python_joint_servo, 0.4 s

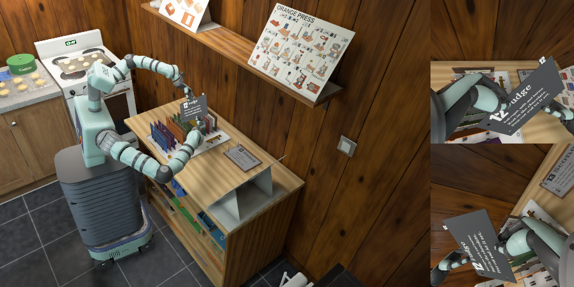R joints 54 67 -41 100 137 -27 85, 587 -141 277, 7 97 25, 79 10 -61, 0, tips 13 35 104, 17 44 105, 2 44 105. L joints 118 49 -90 83 127 -59 117, 591 -21 321, -14 -80 -59, -80 -26 54, 0, tips 13 -34 104, 18 -46 105, 3 -46 105. Torso joints 213. Base. Camera -42 -1529 1391, 36 67 -65, 89 -45 3
right.servo_j([0.950, 1.172, -0.713, 1.746, 2.383, -0.464, 1.475])
right.gripper.move(0.000)
right.move_thumb(0.013, 0.035, 0.104)
right.move_index(0.017, 0.044, 0.105)
right.move_middle(0.002, 0.044, 0.105)
left.servo_j([2.053, 0.860, -1.568, 1.442, 2.221, -1.023, 2.046])
left.gripper.move(0.000)
left.move_thumb(0.013, -0.034, 0.104)
left.move_index(0.018, -0.046, 0.105)
left.move_middle(0.003, -0.046, 0.105)
torso.move(0.213)
base.move(0.000, 0.000, 0.000)

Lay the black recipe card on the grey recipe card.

right.servo_j([0.949, 1.172, -0.712, 1.746, 2.384, -0.464, 1.475])
right.move_thumb(0.017, 0.060, 0.090)
right.move_index(0.016, 0.026, 0.096)
right.move_middle(0.004, 0.035, 0.101)
left.gripper.move(0.009)
left.move_thumb(0.013, -0.028, 0.104)
left.move_index(0.018, -0.051, 0.105)
left.move_middle(0.003, -0.051, 0.105)
